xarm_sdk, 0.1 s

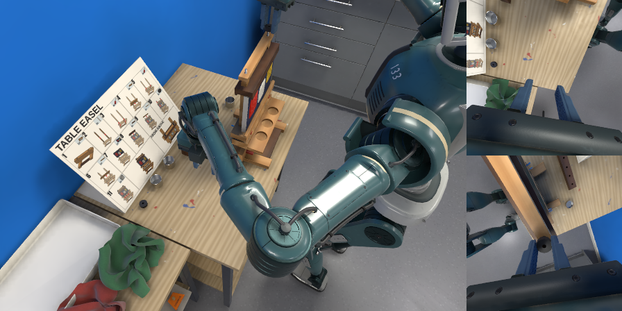R 488 -14 411, 0 0 -100, 100 0 0, 24. L 395 394 259, 0 0 -100, -97 -25 0, 40. Base. Camera 89 699 921, 34 -46 -82, -80 -60 1
right.set_servo_cartesian([488.3, -13.6, 410.6, 180.0, 0.0, 90.2])
right.set_gripper_position(185)
left.set_servo_cartesian([395.4, 393.9, 259.4, -179.9, -0.1, -75.6])
left.set_gripper_position(310)
base.move(0.0, 0.0, 0.0)

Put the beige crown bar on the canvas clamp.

right.set_servo_cartesian([488.2, -13.6, 409.0, 180.0, 0.0, 90.3])
right.set_gripper_position(4)
base.move(0.0, -0.2, 0.0)
